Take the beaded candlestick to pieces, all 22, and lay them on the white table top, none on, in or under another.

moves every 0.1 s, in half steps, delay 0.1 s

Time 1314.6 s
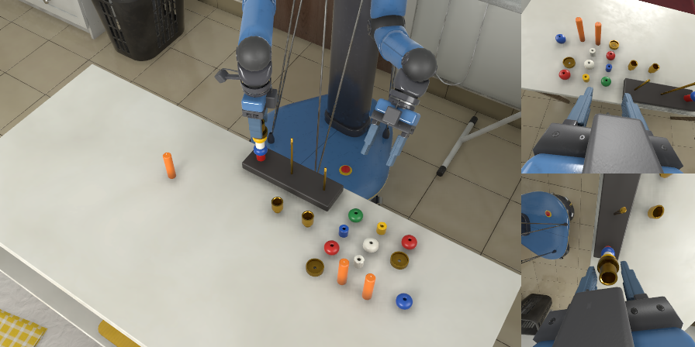C551 R483766501500600500467500406045e485713581 L551766474460570441417500556054e569755582

R500500500500560500500
R502500501500560500500
R502500501500560500500
R499500502500560500500
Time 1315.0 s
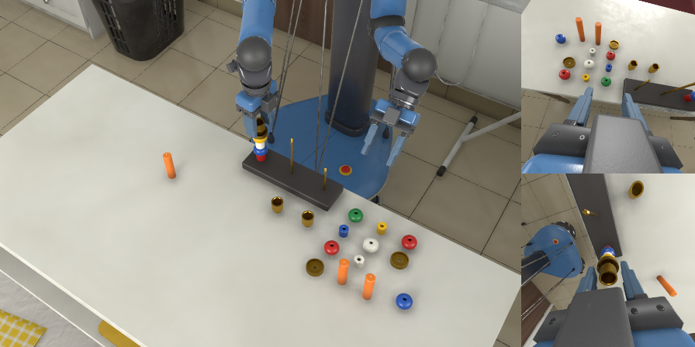C551 R483766501500600500428500431045e485713581 L551766474460570441417500556054e569755582

R499498502500560500500
R500498500500558500500
R500500500500558500500
R500500500500560500500
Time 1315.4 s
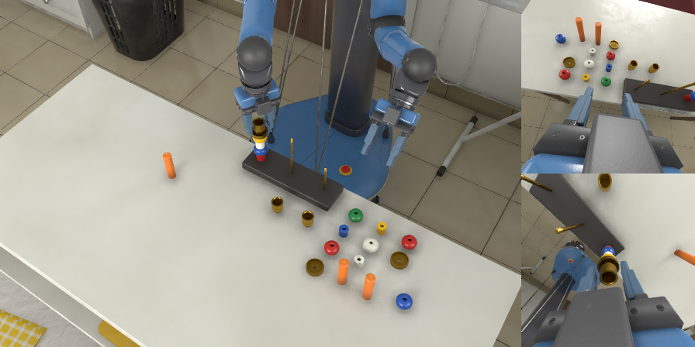C551 R483766501500600499405500470045e485713581 L551766474460570441417500556054e569755582

R502500501500560500500
R502498501500560500500
R499498502500560500500
R498500499500560500500
